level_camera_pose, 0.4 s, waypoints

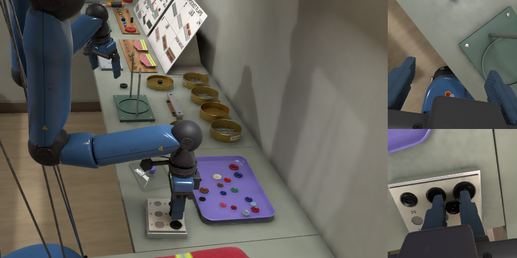R 56 814 996, 0 100 0, 14 0 -99, 22. L -229 749 1670, 14 97 22, 85 0 -53, 94. Base. Camera 870, 6 50 87, 99 -12 0
R514704499500600500514500401022 L443687667514597522585500447094 B500500500

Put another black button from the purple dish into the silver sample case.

R506707494500600500512500401019 L443687667514596522584500446094
